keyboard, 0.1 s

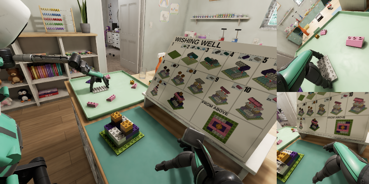R 109 329 233, -49 72 50, 71 0 70, 96, tips 15 -12 123, 21 106 124, 4 106 125, -13 107 122, -28 104 102. L -240 375 721, 0 100 5, -82 3 -57, 92, tips 15 6 124, 24 -101 126, 6 -100 125, -10 -41 60, -22 -40 55. Camera 393, 2 48 88, 100 -4 0

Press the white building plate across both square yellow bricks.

L> a6 r1 s9 x15
